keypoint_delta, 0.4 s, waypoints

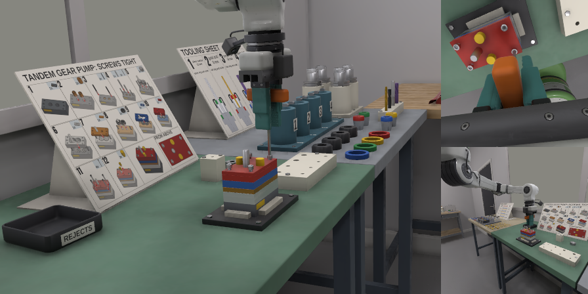R 74 173 983, 0 100 0, 62 0 79, 21. Base. Camera 1169, -1 21 98, 100 6 0

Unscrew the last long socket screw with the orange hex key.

R500501500531501513468501486 B500500500
